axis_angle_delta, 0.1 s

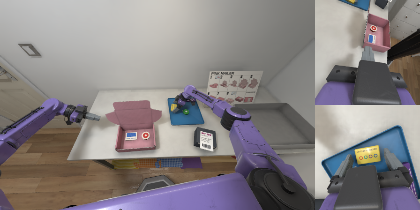R 650 -246 33, 14 38 -91, 94 -35 -1, 94. L 525 291 182, -12 -83 -54, -99 8 11, 0. Base. Head -9 50. Camera 126 -12 726, 63 -10 -77, -16 -99 0

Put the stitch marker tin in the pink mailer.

right position: -0.1 0.0 -1.0; rotation: -0.35 -0.88 -0.33 0.2
left position: 0.0 0.0 0.0
base: 0.0 0.0 0.0
